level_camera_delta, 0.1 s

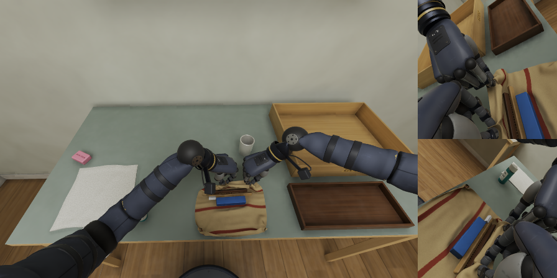R 155 590 311, 0 100 -1, -98 0 -20, 0, tips 15 42 122, 16 56 124, 6 45 63, -10 43 56, -22 42 50. L 58 579 308, 2 100 0, -94 2 -33, 0, tips 16 -40 123, 18 -54 124, 7 -45 63, -10 -43 56, -22 -42 51. Base. Head 0 49. Camera 674, 0 75 66, 100 0 0

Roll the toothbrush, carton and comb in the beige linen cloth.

R500500498t502513495i502486494m500499500r500500500l501499500 L500500498500500500501t501485494i502515494m500500500r500501500l500500500 B500500500
